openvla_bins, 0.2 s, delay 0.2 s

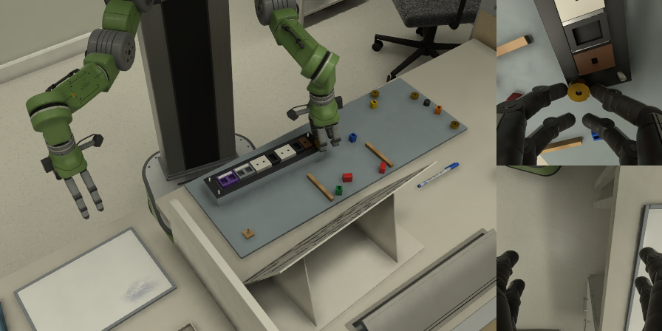R -404 59 1357, 2 67 74, 60 59 -55, 126, tips 18 -74 147, 18 74 147, -18 74 147, -18 -74 147. L 201 -67 1492, 15 64 75, -22 -72 66, 23, tips 19 19 146, 18 -20 146, -18 -12 144, -18 11 145. Base. Camera 1129, -2 -67 -74

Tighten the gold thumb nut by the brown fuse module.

128 128 128 128 128 128 255 128 128 128 128 128 128 128 128 128 128 128 128 129 129 127 129 151 153 9 128 122 125 128 138 124 128 139 123 128 117 123 128 128 128
